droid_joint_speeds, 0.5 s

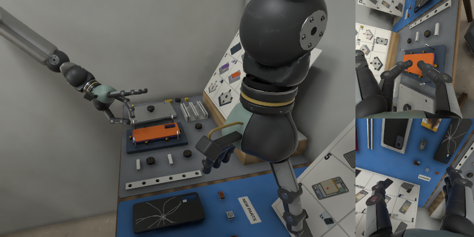R joints 120 46 -124 132 -68 7 81, 398 -219 193, 0 0 -100, 0 100 0, 126, tips 0 -75 145, 23 74 147, 0 74 147, -23 74 147. L joints 67 92 -118 121 -1 21 73, 383 257 100, 39 -77 -50, -61 19 -77, 9, tips 0 14 145, 23 -101 131, 0 -12 147, -23 -103 129. Torso joints 759. Base. Camera 188 -349 464, 46 71 -53, 82 -57 -5

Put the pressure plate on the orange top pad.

[0.00, 0.00, 0.00, 0.00, 0.00, 0.00, 0.00, 0.00, 0.000, 0.000, 0.000, 0.000, 0.000, 0.000, 0.000, 0.000, 0.000, 0.000, 0.000, 0.000, 0.14, -0.10, 0.19, 0.08, -0.46, -0.36, 0.24, 0.84, 0.000, 0.012, -0.001, 0.000, 0.000, 0.000, 0.000, -0.014, 0.000, 0.000, 0.000, 0.000, 0.000, 0.000, 0.000, 0.000]
